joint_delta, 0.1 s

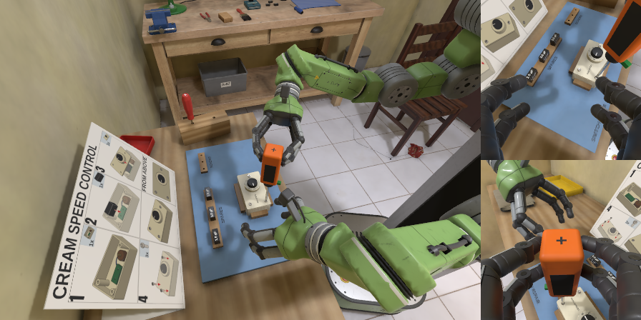R joints -10 -6 76 41 90 -98 57, 561 111 247, 15 90 -41, 99 -16 1, 35, tips 19 -24 146, 18 26 146, -18 26 146, -18 -24 146. L joints 26 -17 78 58 84 -121 75, 566 244 189, 50 -50 -71, -71 -70 0, 76, tips 18 46 147, 18 -46 147, -18 -45 147, -18 45 147. Torso joints 705. Base. Camera 592 468 655, 8 -64 -77, -99 -11 -2

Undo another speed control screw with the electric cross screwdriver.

R499501492497497502494485t500537481i500450469m500449469r500549470 L499503499497499501500499t500500500i500500500m500499500r500501500 B500500500
